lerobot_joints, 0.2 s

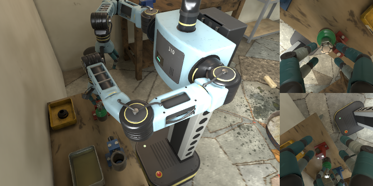R joints 88 78 -76 143 -81 97 95, 309 -238 226, 0 1 -100, -87 50 1, 56, tips 19 -36 131, 19 36 131, -19 37 131, -19 -36 131. L joints 82 5 -87 91 -97 93 36, 398 -70 154, -1 0 -100, 65 -76 0, 37, tips 19 27 131, 19 -27 131, -19 -26 131, -19 26 131. Torso joints 731. Base. Camera 457 494 778, -28 -63 -72, -91 41 0
{"right_j1.pos": 87.7, "right_j2.pos": 78.1, "right_j3.pos": -76.0, "right_j4.pos": 142.5, "right_j5.pos": -80.8, "right_j6.pos": 97.3, "right_j7.pos": 94.8, "right_grip.pos": 50, "right_thumb_x.pos": 18.7, "right_thumb_y.pos": -36.1, "right_thumb_z.pos": 131.4, "right_index_x.pos": 18.6, "right_index_y.pos": 35.8, "right_index_z.pos": 130.6, "right_middle_x.pos": -18.6, "right_middle_y.pos": 36.6, "right_middle_z.pos": 131.0, "right_ring_x.pos": -18.6, "right_ring_y.pos": -36.2, "right_ring_z.pos": 131.1, "left_j1.pos": 82.4, "left_j2.pos": 5.1, "left_j3.pos": -86.8, "left_j4.pos": 90.8, "left_j5.pos": -97.3, "left_j6.pos": 92.6, "left_j7.pos": 35.6, "left_grip.pos": 33, "left_thumb_x.pos": 18.9, "left_thumb_y.pos": 26.6, "left_thumb_z.pos": 130.5, "left_index_x.pos": 18.6, "left_index_y.pos": -26.6, "left_index_z.pos": 131.0, "left_middle_x.pos": -18.6, "left_middle_y.pos": -25.9, "left_middle_z.pos": 130.8, "left_ring_x.pos": -18.6, "left_ring_y.pos": 25.9, "left_ring_z.pos": 130.6, "t1.pos": 731.5, "forward.pos": 0.0, "left.pos": 0.0, "turn_left.pos": 0.0}

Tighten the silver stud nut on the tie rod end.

{"right_j1.pos": 87.7, "right_j2.pos": 78.1, "right_j3.pos": -76.0, "right_j4.pos": 142.5, "right_j5.pos": -80.8, "right_j6.pos": 97.3, "right_j7.pos": 94.7, "right_grip.pos": 50, "right_thumb_x.pos": 18.7, "right_thumb_y.pos": -36.0, "right_thumb_z.pos": 131.4, "right_index_x.pos": 18.6, "right_index_y.pos": 36.2, "right_index_z.pos": 130.6, "right_middle_x.pos": -18.6, "right_middle_y.pos": 36.2, "right_middle_z.pos": 130.9, "right_ring_x.pos": -18.6, "right_ring_y.pos": -35.9, "right_ring_z.pos": 131.1, "left_j1.pos": 81.8, "left_j2.pos": 3.3, "left_j3.pos": -85.9, "left_j4.pos": 87.3, "left_j5.pos": -98.3, "left_j6.pos": 93.5, "left_j7.pos": 67.6, "left_grip.pos": 33, "left_thumb_x.pos": 18.9, "left_thumb_y.pos": 27.3, "left_thumb_z.pos": 130.5, "left_index_x.pos": 18.6, "left_index_y.pos": -26.8, "left_index_z.pos": 131.0, "left_middle_x.pos": -18.6, "left_middle_y.pos": -26.2, "left_middle_z.pos": 130.9, "left_ring_x.pos": -18.6, "left_ring_y.pos": 26.2, "left_ring_z.pos": 130.7, "t1.pos": 731.5, "forward.pos": 0.0, "left.pos": 0.0, "turn_left.pos": 0.0}
